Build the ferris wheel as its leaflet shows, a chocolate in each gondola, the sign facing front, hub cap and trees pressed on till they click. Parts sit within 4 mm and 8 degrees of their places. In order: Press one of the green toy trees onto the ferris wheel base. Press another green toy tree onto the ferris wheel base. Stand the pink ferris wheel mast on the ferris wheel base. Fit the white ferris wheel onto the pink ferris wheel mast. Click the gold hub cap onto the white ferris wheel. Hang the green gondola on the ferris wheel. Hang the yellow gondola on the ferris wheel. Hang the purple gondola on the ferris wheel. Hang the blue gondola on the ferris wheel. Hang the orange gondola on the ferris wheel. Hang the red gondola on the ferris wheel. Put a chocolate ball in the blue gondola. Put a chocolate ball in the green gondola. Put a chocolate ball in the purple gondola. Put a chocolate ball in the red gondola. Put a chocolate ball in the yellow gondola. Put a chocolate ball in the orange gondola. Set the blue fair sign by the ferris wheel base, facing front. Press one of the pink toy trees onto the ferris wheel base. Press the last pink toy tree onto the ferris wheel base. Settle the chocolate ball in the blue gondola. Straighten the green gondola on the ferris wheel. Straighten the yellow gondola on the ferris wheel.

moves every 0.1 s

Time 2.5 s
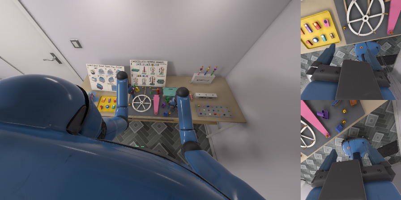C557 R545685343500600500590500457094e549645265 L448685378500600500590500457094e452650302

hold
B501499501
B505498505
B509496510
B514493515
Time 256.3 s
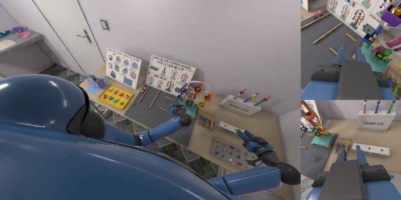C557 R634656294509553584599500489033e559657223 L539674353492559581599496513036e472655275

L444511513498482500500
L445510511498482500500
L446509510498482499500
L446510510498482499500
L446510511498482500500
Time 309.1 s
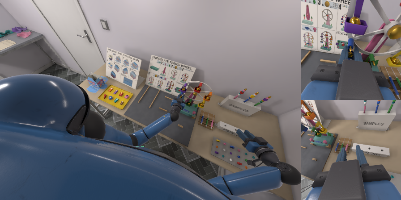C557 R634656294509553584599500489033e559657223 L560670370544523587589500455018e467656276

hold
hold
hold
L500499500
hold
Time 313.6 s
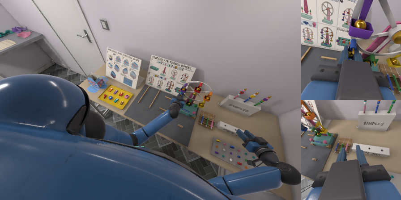C557 R634656294509553584599500489033e559657223 L559670371543533584589498455019e467655276

hold
hold
hold
L500498499
L500497499
hold
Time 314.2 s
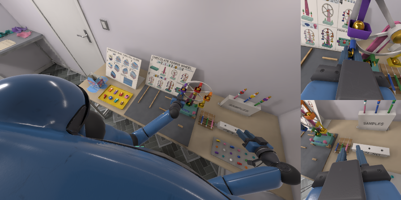C557 R634656294509553584599500489033e559657223 L559670371543533584589499455019e468655276

L500499500
hold
hold
hold
hold
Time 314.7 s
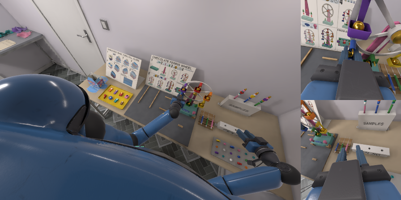C557 R634656294509553584599500489033e559657223 L559670371543533584589499455019e468655276

hold
L501499500
L501499499
L501501499
L501502500501500500500
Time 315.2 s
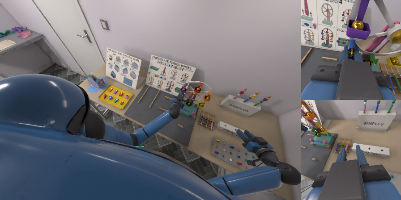C557 R634656294509553584599500489033e559657223 L559670371543533584589499455019e468655277

L500501500
hold
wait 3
L499501500
hold
hold
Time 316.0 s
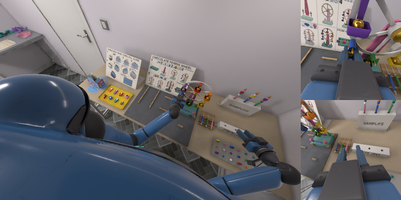C557 R634656294509553584599500489033e559657223 L559670371543532584589499455019e468655276

hold
L500500500500500500508
hold
hold
hold
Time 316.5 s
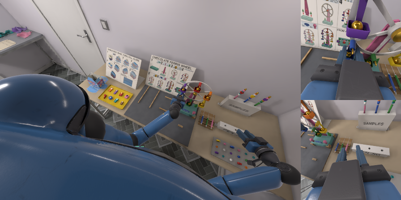C557 R634656294509553584599500489033e559657223 L559670371543532584589499455027e468655276

hold
L499498499
L498496497
L495496491
L493496485
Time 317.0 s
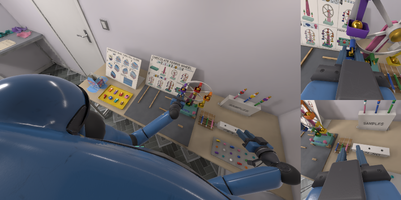C557 R634656294509553584599500489033e559657223 L558669369543533584589499455027e466656275

L491497482
L492497483
L495498490
hold
hold
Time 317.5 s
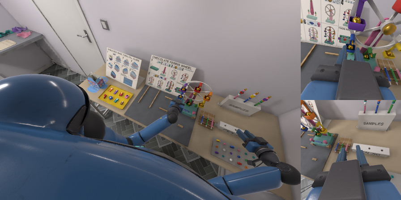C557 R634656294509553584599500489033e559657223 L555668362543532584589499455027e461657272

hold
L500500500
L507504494498500502500
L523513483496502506500
L534517477493502508500
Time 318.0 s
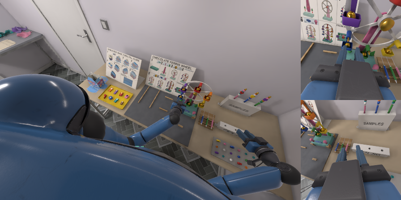C557 R634656294509553584599500489033e559657223 L560671359542537583589502454027e465656273

L537514479488500506500
L533509487487498504500
L525506500490498503500
L515504507494499502500
hold
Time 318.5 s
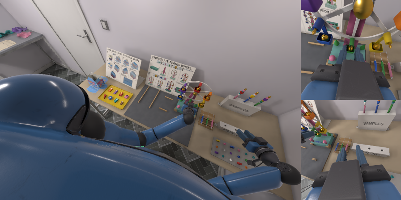C557 R634657294509553584599500489033e558657223 L575676355537554575590501456027e480652279

hold
hold
L500500500
L502501502
L505501507
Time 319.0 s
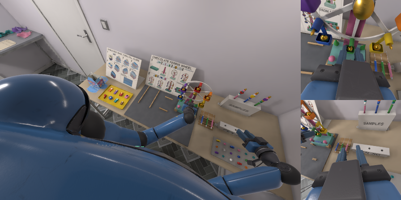C557 R634656294509553584599500489033e559657223 L575676355537555575590500456027e481652279

L506501510
L505502511
L503502509
hold
hold
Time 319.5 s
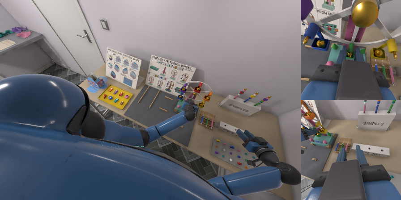C557 R634656294509553584599500489033e559657223 L578677360537555575590500456027e484651281

hold
hold
L500500500500500500486
hold
hold
L500499500
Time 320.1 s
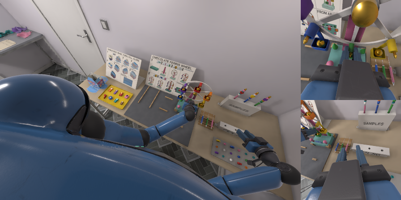C557 R634656294509553584599500489033e559657223 L578677360537555575590500456016e484651281

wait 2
L500500500500500500497
hold
L500499500
L500498499
hold
L499500498
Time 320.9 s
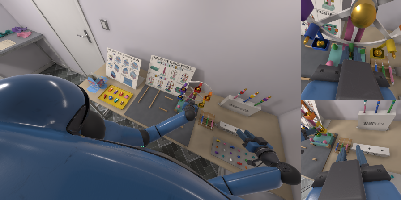C557 R634656294509553584599500489033e559657223 L578677360537555575590500456016e484651281

L499500498
L499500499
hold
hold
L500500500500500500512
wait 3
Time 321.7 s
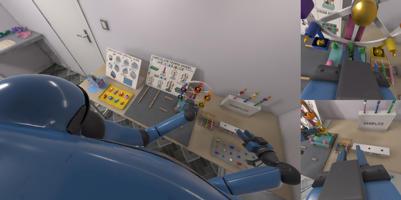C557 R634656294509553584599500489033e559657223 L577677359537555575590500456021e483651281

hold
hold
L499500498
L495498490
L490494480499500499500
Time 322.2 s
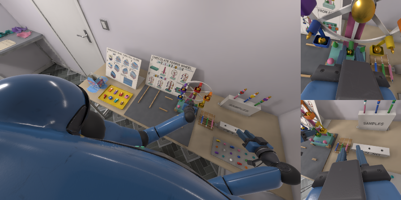C558 R634657294509553584599500489033e559657223 L576677356537555575590500455028e482651280

L494486476497500496500
L502479477494501493500
L513478481492501491500
L523479484490500489500
L531482483490501488500
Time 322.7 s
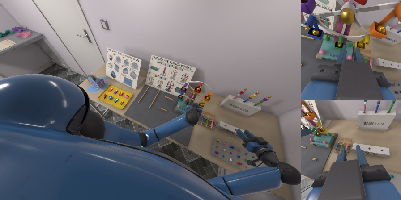C557 R634656294509553584599500489033e559657223 L582666345547558567587479456028e481652278

L534487483490501489500
L530493493493500492500
L523499505496500495500
L512501507
hold
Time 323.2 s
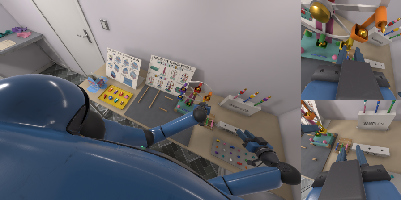C557 R634657294509553584599500489033e559657223 L594664343554558561584466459028e490648280

hold
hold
L502501505
L505503511
L506503513
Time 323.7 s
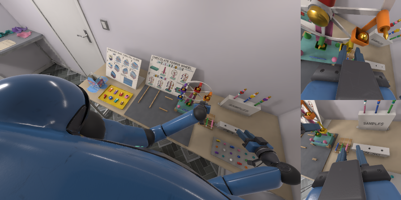C557 R634656294509553584599500489033e559657223 L596665347554558561584466458028e491648282

L505503512
L503500507
L501499502
hold
hold
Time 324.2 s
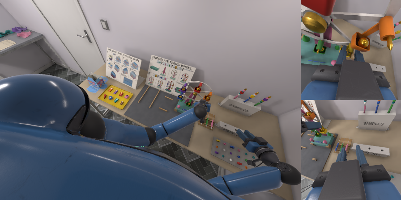C557 R634656294509553584599500489033e559657223 L597665349554558561584466458028e493646283

L499500500500500500486
hold
L500500500
hold
hold
L500500500500500500497
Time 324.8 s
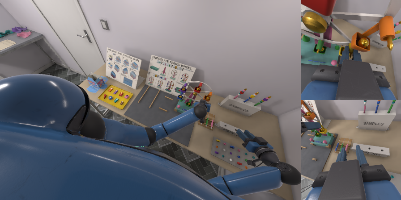C557 R634656294509553584599500489033e559657223 L597665349554558561584466458015e493647283

hold
hold
L499499500500500500496
L499499500500500500508
L500499500
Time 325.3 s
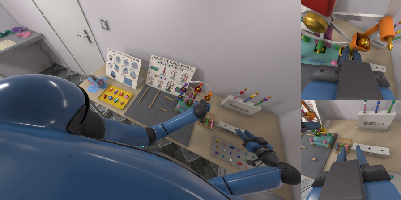C557 R634656294509553584599500489033e559657223 L597665349554558561584466458015e493647283

L500499499
hold
L500500499
hold
hold
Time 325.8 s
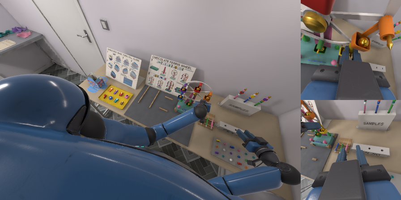C557 R634656294509553584599500489033e559657223 L597665349554558561584466458015e493647283

L500500500500500500530
hold
L500500500
hold
L499499498
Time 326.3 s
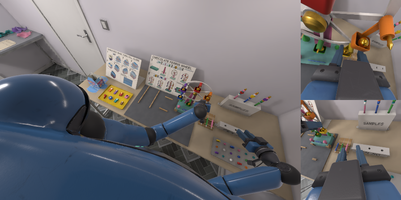C557 R634656294509553584599500489033e559657223 L597665349554558561584466458045e493647283

L493497487
L485495478500501500500
L471495484501502501500
L458497496503503501500
L451498507503504502500
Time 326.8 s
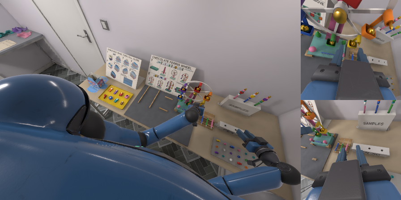C557 R634656294509553584599500490033e559657223 L582663343555557560583468454045e481652278

L449498514503504502500
L449497516503504502500
L449496515504505502500
L450495516504505503500
L450494517503504503500
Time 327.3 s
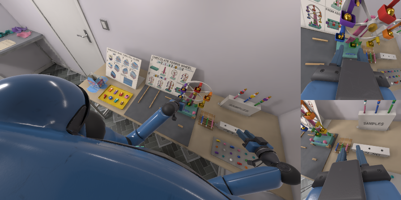C557 R634656294509553584599500490033e559657223 L553661351558556559580475445045e461657272

L450496517503504502500
L451498516504504502500
L451498515504504502500
L450497514503504503500
L450497513503504503500
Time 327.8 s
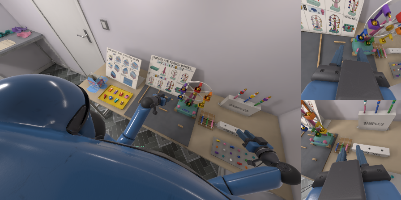C557 R634656294509553584599500490033e559657223 L525659359561555557575482437045e451657263

L451498513504504502500
L452500515504504502500
L452500517503504503500
L451500517503504503500
L451500516503504503500
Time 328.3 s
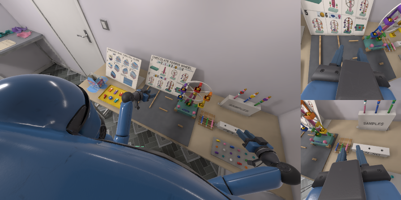C557 R634656294509553584599500489033e559657223 L498659367564554555570489429045e453657261

L450499517503504503500
L449499518503504503500
L450499517503504502500
L451498516503504502500
L450497516503504503500
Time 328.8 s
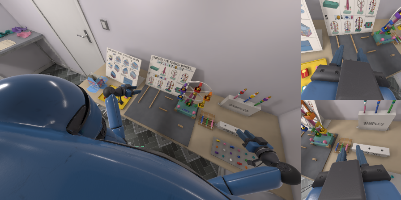C557 R634656294509553584599500489033e559657223 L470657376566553553564497423045e452657272

L452497515503504503500
L471499510
L491500504500501501500
hold
hold
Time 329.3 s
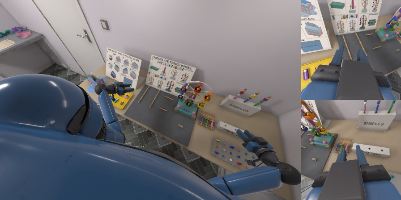C557 R634656294509553584599500489033e559657223 L459657379567553552561500421045e448656280

hold
hold
hold
hold
hold
hold
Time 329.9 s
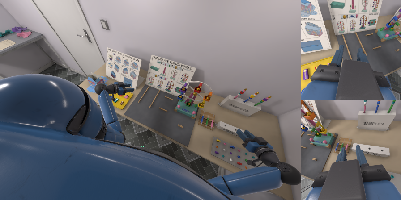C557 R634656294509553584599500489033e559657223 L460657379567553552561500421045e448656280

hold
hold
hold
hold
hold
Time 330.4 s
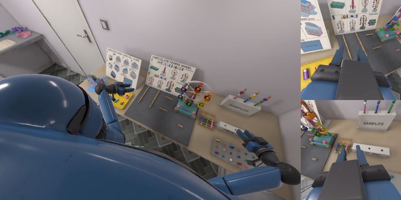C557 R634656294509553584599500489033e559657223 L460657379567553552561500421045e448656280

hold
hold
hold
hold
hold
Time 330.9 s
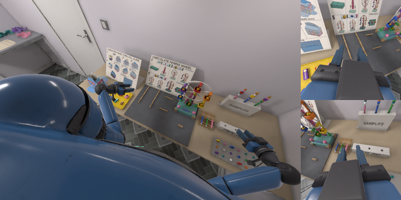C557 R634656294509553584599500489033e559657223 L460657379567553552561500421045e448656280

done
